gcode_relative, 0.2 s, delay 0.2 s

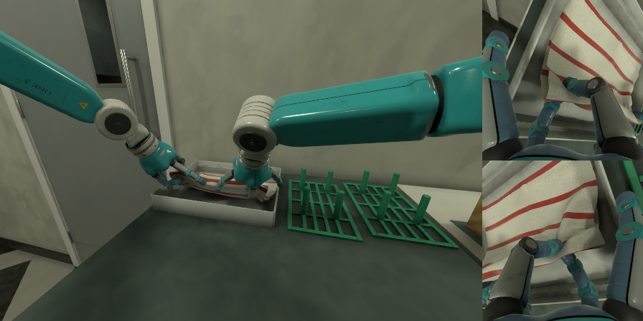R 587 30 62, 58 8 -81, -79 -18 -58, 0, tips 0 -8 121, 78 0 121, 0 4 118, -78 0 121. L 615 218 59, 47 -33 -82, 79 -27 56, 0, tips 0 9 122, 78 0 121, 0 -1 117, -78 0 121. Base. Head 6 20. Camera 169 9 284, 93 9 -34, 10 -100 0

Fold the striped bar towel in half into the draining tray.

T1 G91 G1 X-5.4 Y-2.3 Z3.8 A0.0 B0.0 C-0.8 S36.5
T1 M100 (thumb) 0.0 -4.5 0.1
T1 M100 (index) 0.9 0.0 -0.6
T1 M100 (middle) 0.0 4.7 0.1
T1 M100 (ring) -3.9 0.0 -2.6
T2 G91 G1 X-3.9 Y4.1 Z3.5 A0.0 B0.0 C-0.3 S36.0
T2 M100 (thumb) 0.0 4.7 0.1
T2 M100 (index) 2.9 0.0 -3.0
T2 M100 (middle) 0.0 -6.0 0.2
T2 M100 (ring) -3.3 0.0 -2.9
